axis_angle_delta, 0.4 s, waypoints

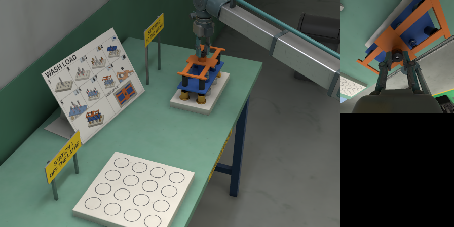R 833 -448 166, 0 -1 -100, -70 -72 0, 26. Base. Camera 464 1264 1138, 23 -77 -59, -96 -28 0

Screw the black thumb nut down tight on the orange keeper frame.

position: 0.1 0.0 0.0; rotation: 0.00 -0.01 -1.00 61.6; gripper: 0.0
base: 0.0 0.0 0.0
